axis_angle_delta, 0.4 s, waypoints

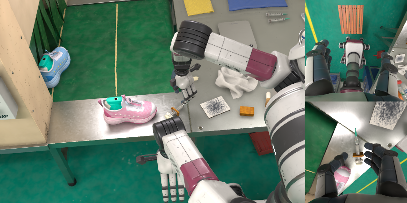R 379 -490 91, 0 0 -100, -62 79 0, 41, tips 0 -30 145, 23 29 146, 0 29 146, -23 29 146. L 461 -5 310, 0 0 -100, 0 -100 0, 126, tips 0 76 145, 23 -74 147, 0 -74 147, -23 -74 147. Camera 483 502 1322, 2 -62 -79, -100 5 -6

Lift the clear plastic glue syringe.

right position: 0.1 0.3 -0.7; rotation: 0.00 0.00 1.00 2.0; gripper: 4.2; thumb: 0.0 0.0 0.0; index: 0.0 0.0 0.0; middle: 0.0 0.0 0.0; ring: 0.0 0.0 0.0
left position: 0.0 0.0 0.0
